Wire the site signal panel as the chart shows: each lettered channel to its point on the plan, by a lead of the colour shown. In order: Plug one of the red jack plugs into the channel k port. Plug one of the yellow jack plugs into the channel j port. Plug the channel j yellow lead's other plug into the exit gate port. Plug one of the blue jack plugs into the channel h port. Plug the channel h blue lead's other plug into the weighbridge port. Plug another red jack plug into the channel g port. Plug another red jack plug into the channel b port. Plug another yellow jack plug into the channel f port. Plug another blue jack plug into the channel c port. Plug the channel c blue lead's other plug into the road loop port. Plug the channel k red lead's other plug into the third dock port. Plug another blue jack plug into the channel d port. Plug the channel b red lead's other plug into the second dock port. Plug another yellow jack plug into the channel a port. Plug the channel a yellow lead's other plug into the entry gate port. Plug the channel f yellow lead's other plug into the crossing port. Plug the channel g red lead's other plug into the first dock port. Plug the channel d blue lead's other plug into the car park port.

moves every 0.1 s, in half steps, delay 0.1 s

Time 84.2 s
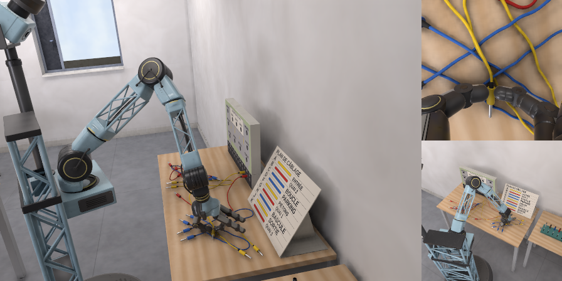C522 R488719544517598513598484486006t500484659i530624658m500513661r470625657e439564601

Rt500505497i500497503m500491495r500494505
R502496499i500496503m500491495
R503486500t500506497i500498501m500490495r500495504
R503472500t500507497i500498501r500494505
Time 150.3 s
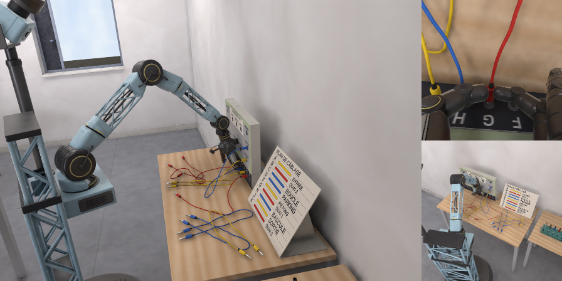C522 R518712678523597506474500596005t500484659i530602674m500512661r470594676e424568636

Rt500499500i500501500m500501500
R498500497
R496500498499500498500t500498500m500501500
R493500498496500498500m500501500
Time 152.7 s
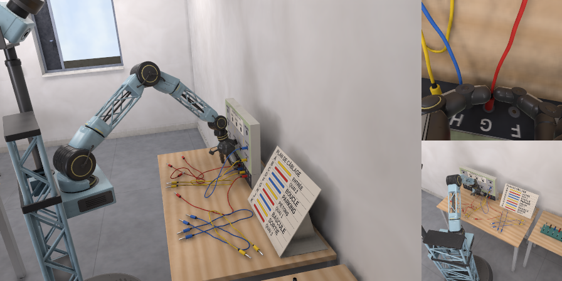C522 R518714678528596497475511596004t500486655i530622659m500514659r470622659e420571645

R515498503t500493505
R506498501t500493505
R504500499t500492506
hold
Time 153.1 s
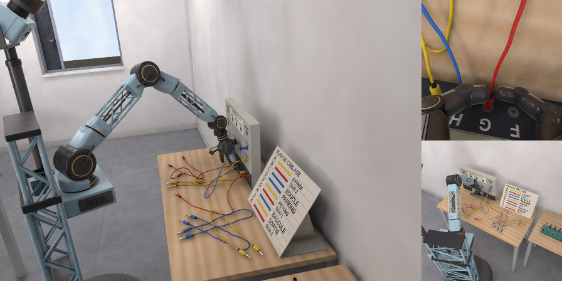C522 R518714678529596497474511596008t500485656i530624657m500516660r470624657e419571645

Rt500493504
R506504498
R506502498t500493503m500501500
R503500498t500491502m500503500
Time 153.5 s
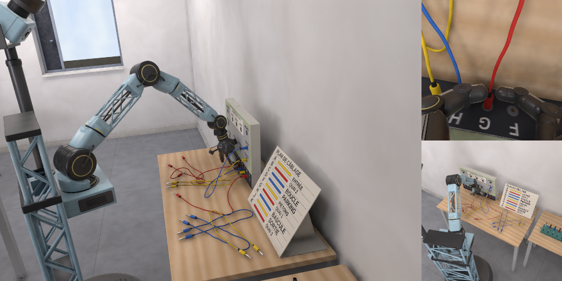C522 R518713678529596496475511596011t500482659i530624657m500516660r470624657e419571646

R501496494t500491502
R492486493t500492501
R481474495501496502500
R457460503502492503500t500502499
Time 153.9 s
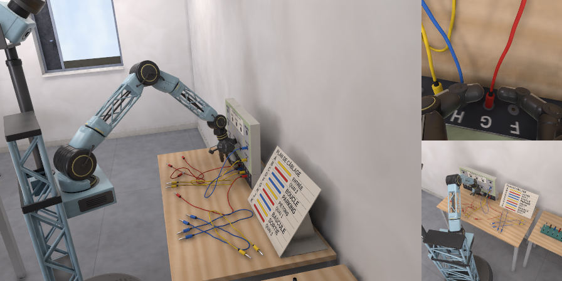C522 R518712678529596497474511596021t500474660i530624657m500518660r470624657e418570645

R438456508504488505500t500505498e463448473
R418460506505482509500t500506498e465442462
R404470501505478513500e472442451
R398476499505476516500
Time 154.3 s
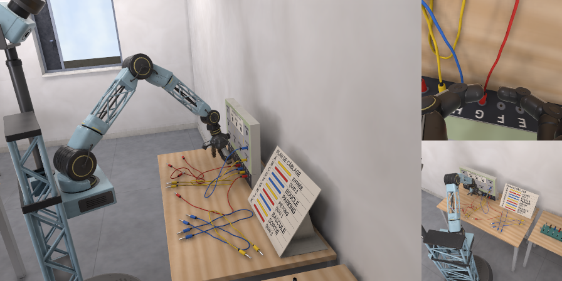C522 R506704679526597501466508594018t500477659i530624657m500519660r470624657e412560639

R394482497504472518500
R391490494504472518500
R392498488504472518500
R393498490502470519500
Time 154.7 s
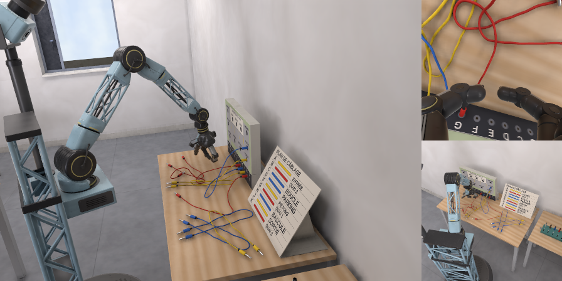C522 R484700679515599508448501586017t500479658i530624657m500519660r470624657e407549628

R394496494502470519500
R395494496499470518500
R397494495499470518500
R400498492499470518500
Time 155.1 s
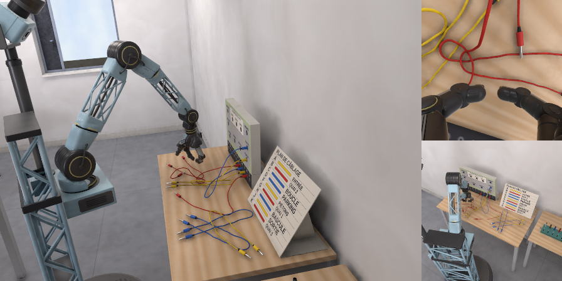C522 R462700678502599511432493573016t500479658i530624657m500519660r470624657e404543620

R406504490499472518500e493490485
R425522492498478514500e504502502
R448540498497486510500
R476546499499494506500
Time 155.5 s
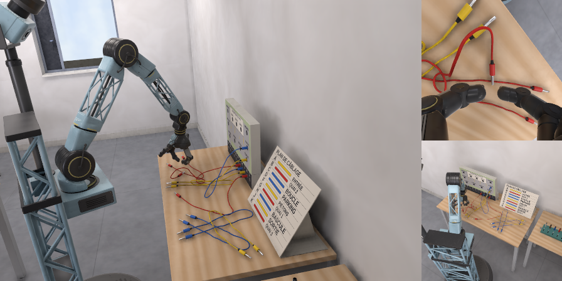C522 R443701676490599510420486559016t500479658i530624657m500519660r470624657e403541617

R490538497
R499520498
hold
R500500500
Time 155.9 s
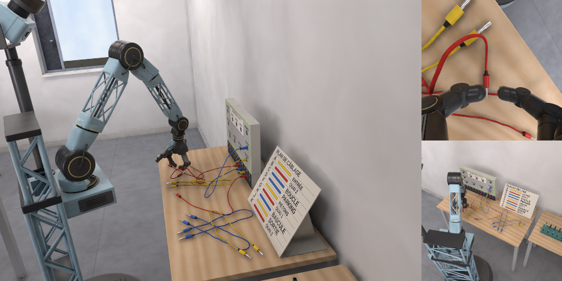C522 R440708676487599509419485557016t500479658i530624657m500519660r470624657e407544619

hold
R500502500
R502516499500498500500
R503532498
R503546498500496500500
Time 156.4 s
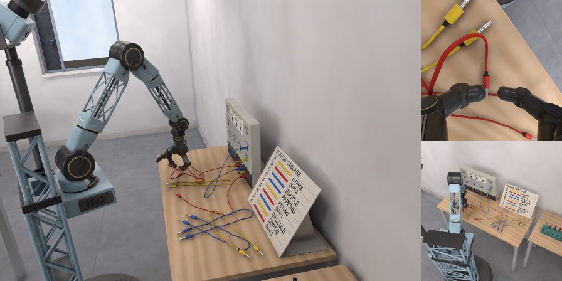C522 R440709676487599509419484556016t500479658i530624657m500519660r470624657e408545620

R503550500
R502542499500498500500
R502530499m500498500
R500516497t500504500m500495500
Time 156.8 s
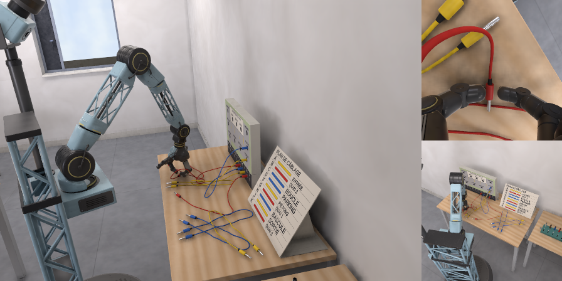C522 R440719676487599508418484555016t500479658i530624657m500519660r470624657e414551623

Rm500495500
Rm500495500
Rt500503501m500495500
Rt500501499m500496498r500499501
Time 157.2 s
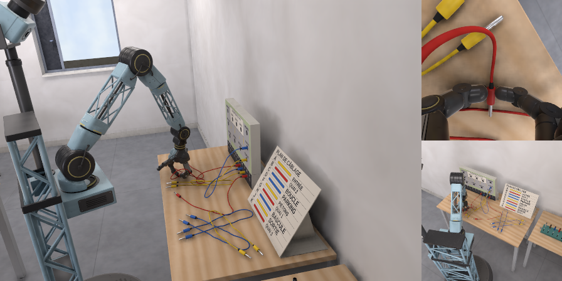C522 R441721676487599509418485555009t500482658i530624657m500514661r470624657e415552624

Rt500505496i500494505m500489493r500494505
R498496501t500503497i500493506m500493495r500493506
R500486500t500503499i500493506m500495498r500492506
R501470502i500495504r500495504
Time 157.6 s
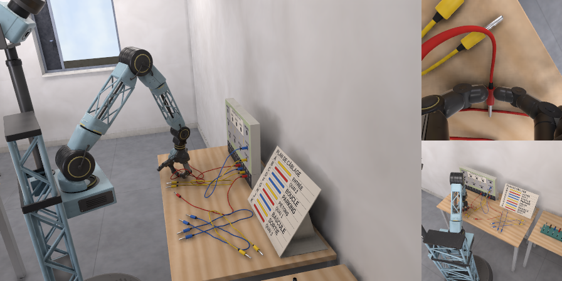C522 R440721676487599508418484555006t500483657i530620661m500512659r470620661e415552624

R503458500
R503454500
R502456499t500504498m500494497
R502472499i500498501m500493497r500498501
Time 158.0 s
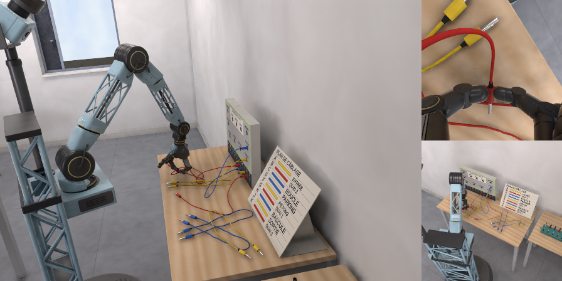C522 R441713676487599509418485554006t500483658i530616664m500512660r470615664e411548621

hold
Rt500505497i500497502m500492496r500497502
hold
Rt500507497i500497502m500490495r500497502
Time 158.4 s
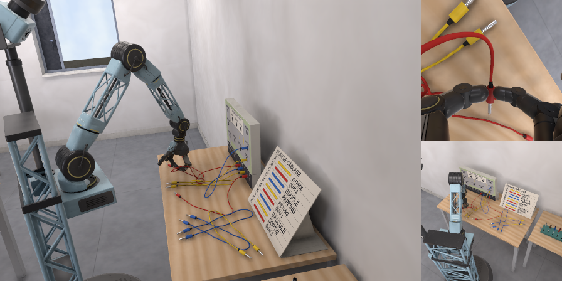C522 R441710676487599509418484554006t500483658i530613666m500512660r470613666e409546619

R501500502i500497502r500497502
R510494510502504499500t500508496i500496502m500489494r500497502
R523486523502510499500i500497502m500487493r500497502e491500512
R544474547502520496500t500509495i500497502r500497502e489502519
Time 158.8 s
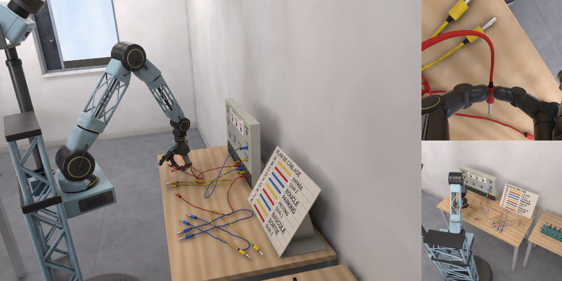C522 R442709677488599509419484556006t500483658i530609668m500512661r470610668e409546619

R560466567503526495500i500497502m500486492r500496502e490506523
R574464572505530493500e494510525
R577466569507532492500t500510494i500497502m500484491r500497502
R575470573505532491500i500497502r500497502
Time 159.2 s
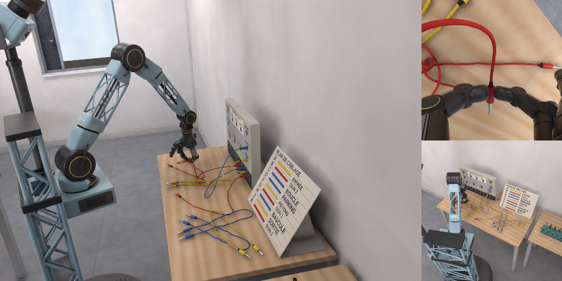C522 R455702690493599513430486570006t500483658i530606670m500512661r470605670e408547624

R572476578504532489500t500511494i500496502m500483490r500497502
R571490581504532489500i500496502m500482489r500496502
R574502582504534489500
R576514578504534489500t500512492i500497502m500481488r500497502
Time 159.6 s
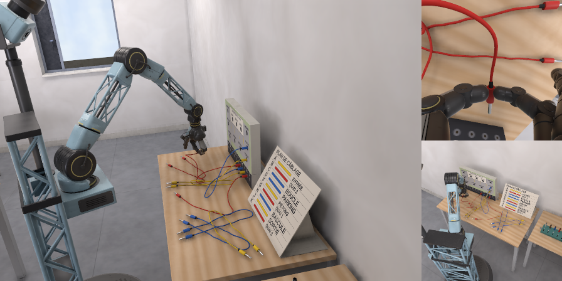C522 R471699706503599516447487584006t500483658i530602673m500512661r470602673e408552632

R573522577504532489500t500513492i500497502m500480488r500497502e498554572
R570536573503532488500
R567546572503530488500i500496502m500479487r500496502
R566552565503528488500
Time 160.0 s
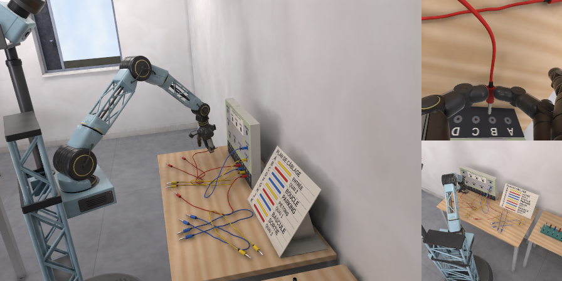C522 R486704721513598516467489594005t500483658i530599674m500512661r470599675e409563647

R566548555503524488500
R558536541503516490500t500514491i500498501r500498501
R547524527501508494500
R533512512
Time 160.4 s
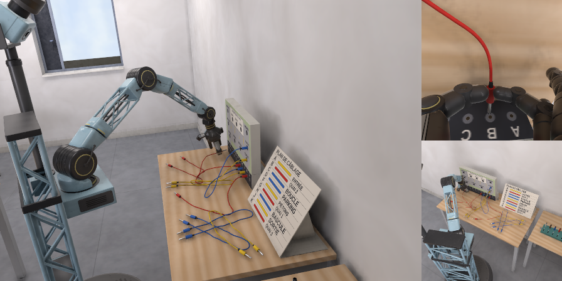C522 R499712731521597514481490598005t500483658i530596676m500512661r470596676e411579659

R519506505
R510502503
hold
R500500500502500499500
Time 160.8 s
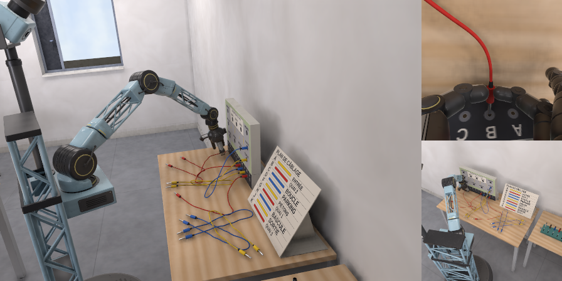C522 R503714732521597514481490598005t500483658i530595676m500512661r470596676e413583661

hold
hold
R502500499
R503500500
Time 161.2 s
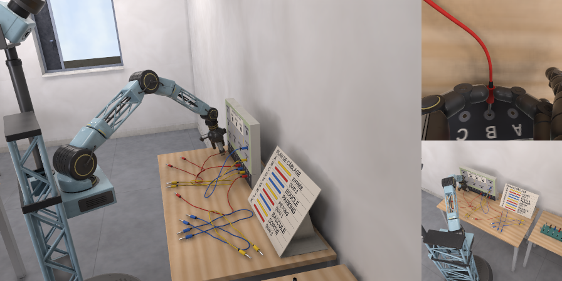C522 R503714733522596515481489598005t500483658i530595676m500512661r470596676e413583660

R507500502500502500500
R508500504
R508500501
R507496499
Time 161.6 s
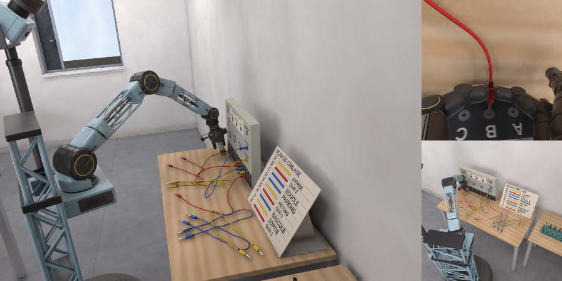C522 R504714733522596514482489598005t500483658i530595676m500512661r470596676e414584661

R507494499500498497500
R506492501
R503488500500498497500
R503486500502500496500
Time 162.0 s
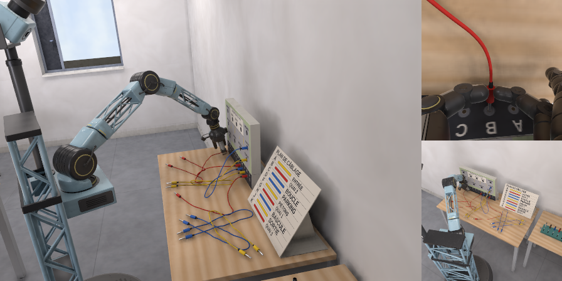C522 R505713733523596515481490598005t500483658i530595676m500512661r470596676e414584661

R504488499501498494500
R507492499501496494500
R508496501502496493500
R510498503502496493500
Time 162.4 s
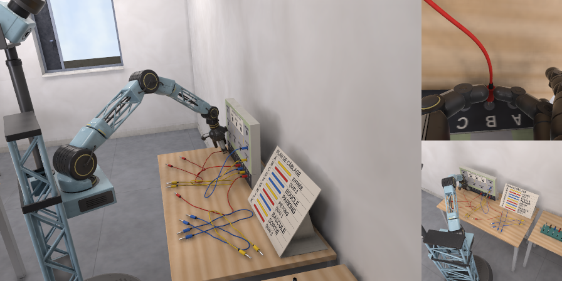C522 R506711733525595516479490597005t500483658i530595676m500512661r470596676e413583660

R510500503501496494500
hold
hold
hold
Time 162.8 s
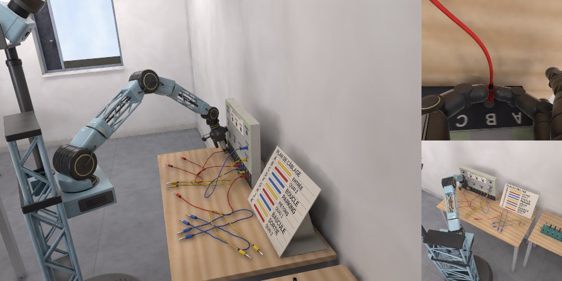C522 R508712733528595517477490597005t500483659i530595676m500512661r470596676e413583660

hold
Rt500511493i500499500m500484490r500499500
R500500500t500504498i500499500m500494497
R500500500500500500500t500499500i500501500m500499500r500501500
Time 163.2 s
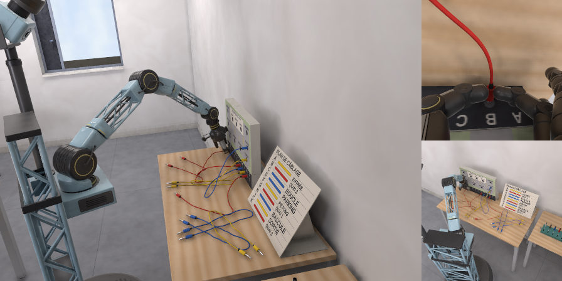C522 R508711733528595517477490597006t500483659i530595676m500512661r470595676e413583660

R497500500i500501500m500501500r500501500
R494500499t500499500
R493500498500500497500t500499500m500502500
R488500497t500497500m500503500
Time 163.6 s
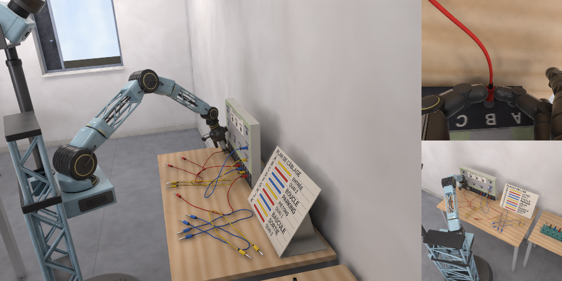C522 R507711733528595517477490597008t500482659i530596676m500513661r470596676e413582660

R483500495501500494500t500501499i500529481m500497499r500529481
R485506497502500493500m500493499
R487510500502500493500m500494499
R493512501501500494500m500499499
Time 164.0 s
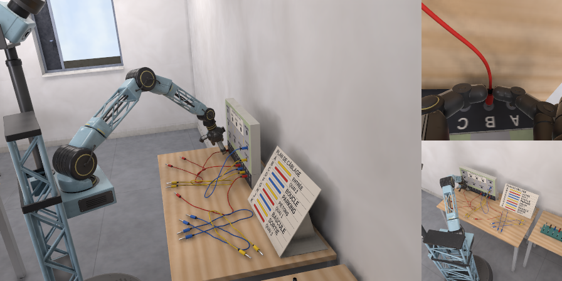C522 R504712733532593518477489597005t500482658i530621661m500510661r470621661e410580661

R498508501501502494500t500506497i500500499m500493495r500501499
R504504499t500511495i500495504m500486491r500496503
R508502501t500514493i500493506m500481488r500492506
R515500503i500492506r500492507
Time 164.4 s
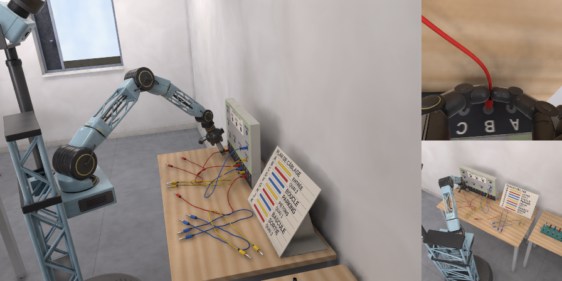C522 R504713733535592518477490597000t500485657i530621660m500508659r470618662e408580663

R522500506i500492506r500495504
R531500507i500492506r500497502
R536500507i500492505r500497502
R539500508i500492505
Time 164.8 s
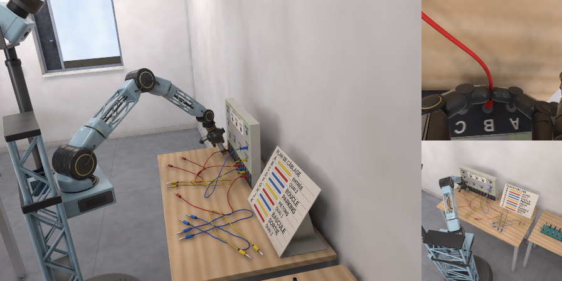C522 R506713734535592518477490597000t500486656i530612667m500508658r470610669e409582663

R531502504i500494504r500498501
Rt500508497i500502499m500488494r500503498
Rt500501500i500513491m500499499r500510492
R517500502t500497502i500514490m500507502r500515488
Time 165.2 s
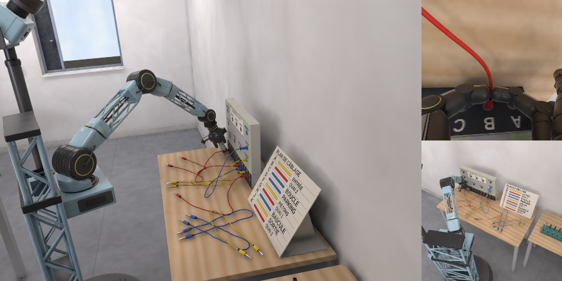C522 R508714734534592518477490597000t500486656i530607671m500508658r470610669e410583663

R508500501t500496502i500513490m500508502r500513489
R507500499t500496503i500509492m500508503
R507498499t500495504m500504502
Rm500501501
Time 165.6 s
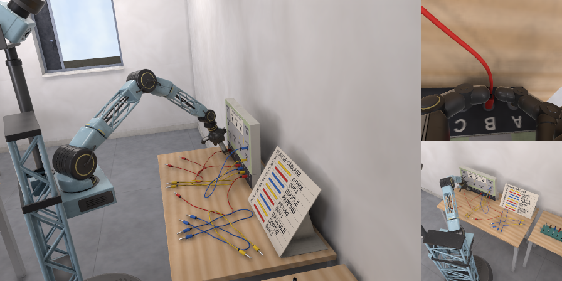C522 R508714734535592518477490597007t500485655i530622659m500516660r470624657e410583663

R508500501500498500500t500494505
hold
Rt500494505
Rt500492505m500501500
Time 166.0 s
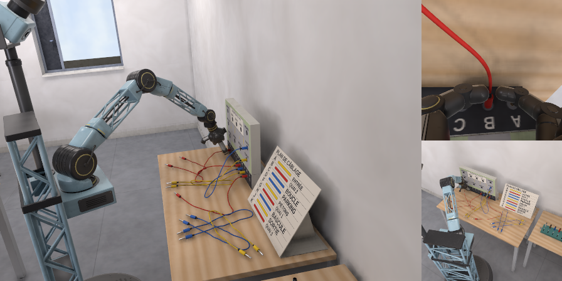C522 R507713734535592518477490597009t500484656i530624657m500516660r470625657e410583663

R507500499t500490505m500502500
R499496498t500496500
R489482496500502500500t500501498
R480472490500504500500t500503497e473476501
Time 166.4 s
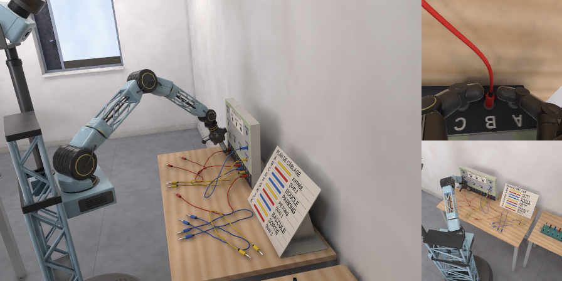C522 R508713734535592518477490597018t500476660i530624657m500518661r470625657e411583662

R466464479500514503500t500503498
R452458464501528504500
R439456451499546506500
R432462439501562507500
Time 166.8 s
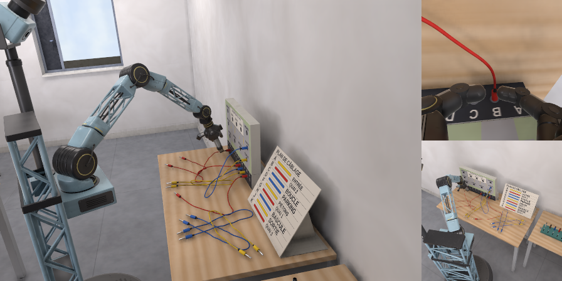C522 R500705728535592514490488599016t500479658i530624657m500518661r470625657e402575662

R429468436500574510500
R435470434500580510500
R435474434502582509500e414492527
R434478432503584508500e422494521
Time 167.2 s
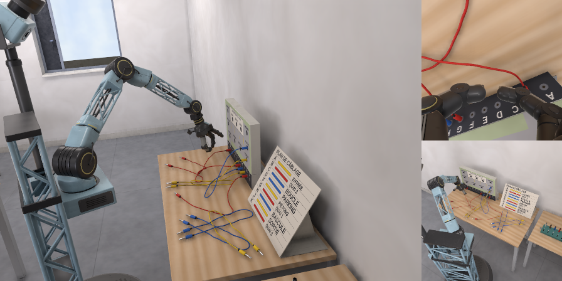C522 R486699715532595499541487590016t500479658i530624657m500518661r470625657e384569666

R437484433503584508500e435498518
R444492435506584508500e450502514
R449498435506584508500
R451498434507584505500
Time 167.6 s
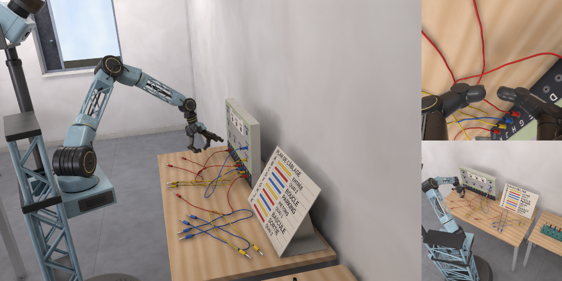C522 R474696702523596487585486551016t500479658i530624657m500518661r470625657e370567669

R454496435507584502500
R455498436508582501500
R455500436508582501500e467500506
R452502436507582499500
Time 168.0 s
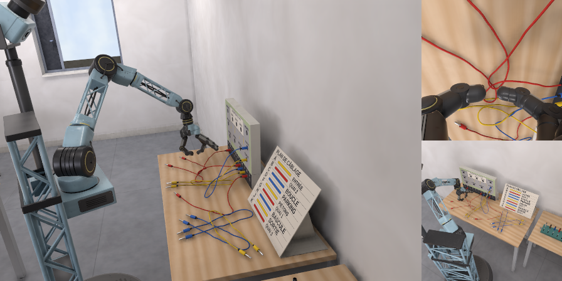C522 R464696689513598483599486495016t500479658i530624657m500518661r470625657e363565669

R447504435506584498500
R446506431506582495500
R447506432506582495500
R447506435505582493500e454504503
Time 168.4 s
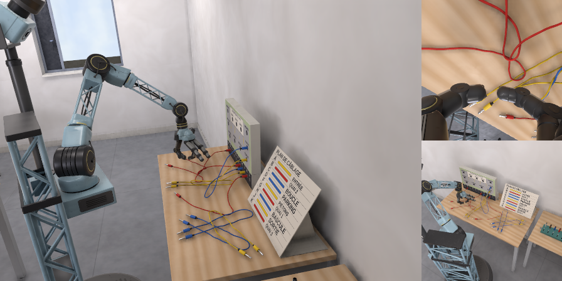C522 R453697675506598484578485440016t500479658i530624657m500518661r470625657e355564670

R447504440503582495500e451510508
R450506440502580493500e450514511
R457512445501574492500
R466524450499564493500
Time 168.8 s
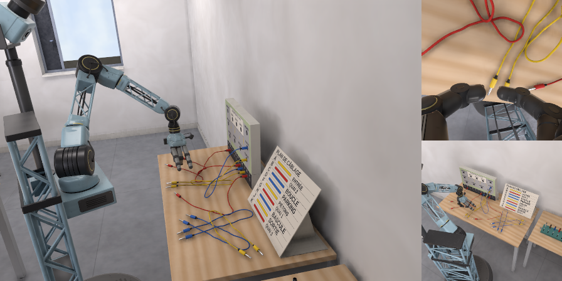C522 R442698663502599485531485406016t500479658i530624657m500518661r470625657e345565670

R476534463499546496500
R486542476499528498500
R494540489
R499532496498504501500
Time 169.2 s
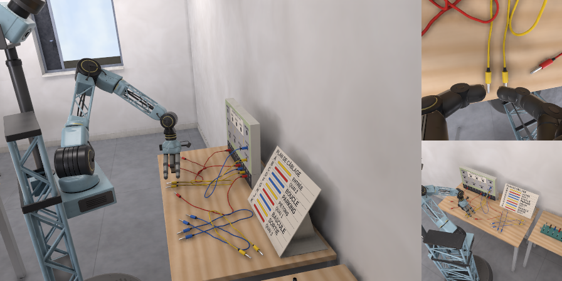C522 R437705656500599485501485401016t500479658i530624657m500518661r470625657e342569674

R502518499
hold
hold
hold
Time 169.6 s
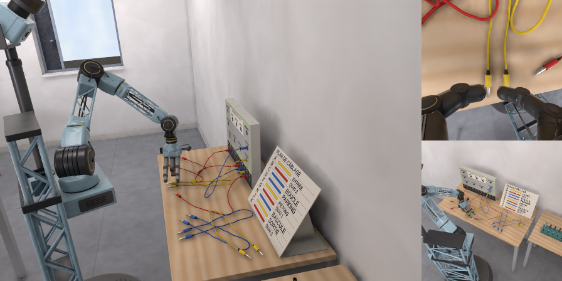C522 R437708656500599484501484401016t500479658i530624657m500518661r470625657e344572676

R502514499500498500500e501510507
R502530499502496499500e509516511
R502546499500494500500
R502550499500494500500
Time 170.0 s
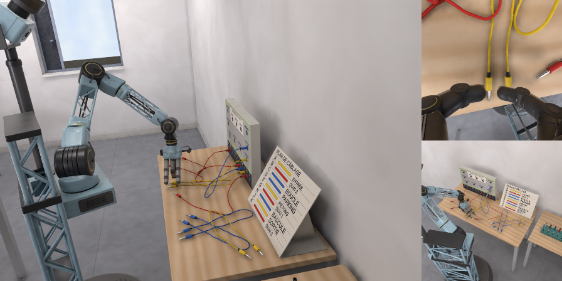C522 R438712656500599485502485401016t500479658i530624657m500518661r470625657e345574677

R503546500
R503532500
R502516499
hold
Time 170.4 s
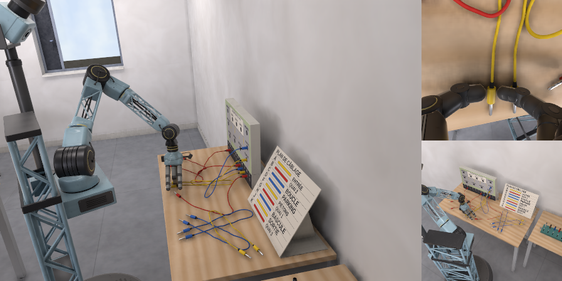C522 R438720656500599484505484401016t500479658i530624657m500518661r470625657e349578680

R499500498500498500500
Rt500501500m500498499
Rt500504500m500494499
hold
